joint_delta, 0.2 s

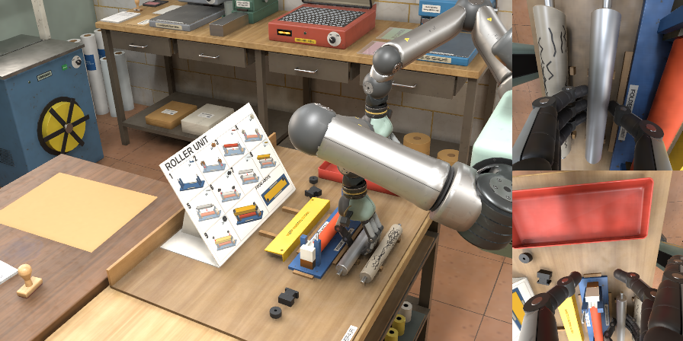R joints 131 43 -128 119 -69 22 -20, 467 -241 992, 0 0 -100, -100 0 0, 48, tips 0 -34 145, 23 101 131, 0 32 146, -23 102 130. L joints 112 11 -117 114 -60 17 11, 402 20 896, -10 0 -99, 99 0 -10, 27, tips 0 23 145, 23 -22 147, 0 -22 147, -23 -22 147. Torso joints 700. Base. Camera -54 1201 1825, 47 -73 -49, -86 -51 -5

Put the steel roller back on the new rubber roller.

R500500500500500500500501t500500500i500503498r500500500 L500500500500500499500483t500466482i500519493m500520493r500520493 B500500500
